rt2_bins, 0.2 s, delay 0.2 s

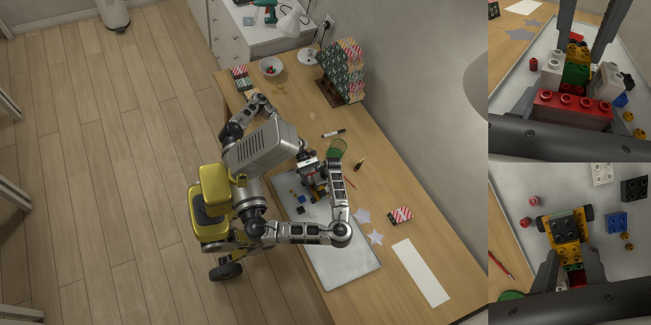R 407 -44 88, 0 1 -100, -99 -15 0, 31. L 402 -9 41, 14 -94 -31, -99 -15 0, 64. Base. Camera -115 -569 1454, 14 46 -88, 97 -24 2

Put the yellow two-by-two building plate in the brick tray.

0 127 128 130 132 101 128 207 128 128 128 128 128 128 131 128 128 128
